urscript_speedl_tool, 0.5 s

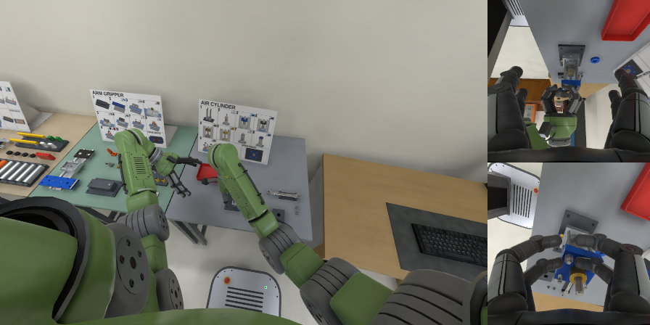R -62 684 335, 0 100 0, -22 0 98, 15, tips 18 -16 131, 18 15 131, -18 16 131, -18 -16 131. L -216 632 378, 64 76 -10, 15 0 99, 126, tips 18 74 147, 18 -74 147, -18 -74 147, -18 74 147. Base. Camera 833, 0 81 59, 100 0 0

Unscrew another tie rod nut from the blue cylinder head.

speedl(in_tool([0.000, 0.002, -0.001, -0.01, 0.01, 0.12]), a=5) # right
rq_move(238) # right
set_thumb([0.000, 0.012, 0.000]) # right
set_index([0.000, -0.010, 0.000]) # right
set_middle([0.000, -0.010, 0.000]) # right
set_ring([0.000, 0.010, 0.000]) # right
speedl(in_tool([0.000, 0.000, 0.000, 0.00, 0.00, 0.00]), a=5) # left
rq_move(0) # left
set_thumb([0.000, 0.000, 0.000]) # left
set_index([0.000, 0.000, 0.000]) # left
set_middle([0.000, 0.000, 0.000]) # left
set_ring([0.000, 0.000, 0.000]) # left
set_base([0.000, 0.000, 0.000])
